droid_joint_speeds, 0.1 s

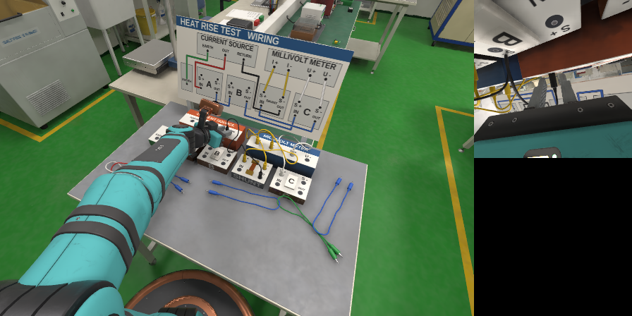R joints -12 -8 129 -88 35 107, 683 2 894, 79 -42 -44, 47 88 0, 26. Camera 67 -167 1484, 64 13 -76, 21 -98 2

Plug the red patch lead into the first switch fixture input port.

[-0.31, -0.38, 0.04, 0.60, 0.27, -0.55, 0.76]
